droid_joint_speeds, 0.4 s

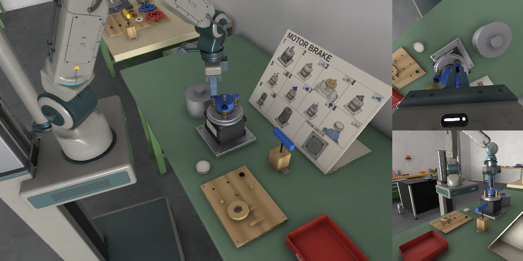R joints 39 27 54 120 -29 47 -131, 473 40 186, 0 1 -100, 29 96 1, 8. Torso joints 545. Base. Camera 247 -672 737, 15 70 -70, 95 -29 -8

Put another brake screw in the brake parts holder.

[0.02, -0.01, 0.02, 0.00, 0.01, 0.01, -0.06, 1.00, 0.000, 0.000, 0.000, 0.000]
